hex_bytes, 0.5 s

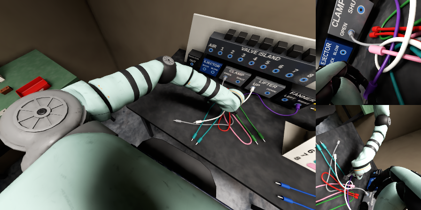R 397 248 77, 24 94 25, -72 0 70, 13, tips 14 22 90, 14 58 91, 5 36 62. L 262 528 335, -30 94 18, -38 5 -92, 3, tips 15 -27 90, 15 -48 92, 5 -38 53. Base. Head 30 56. Camera 539, -4 87 49, 100 5 0

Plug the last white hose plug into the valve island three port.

800800800800800800D748008008008008008008008008008F680B76F800800800FFF800800800800800800800800800800800800800800
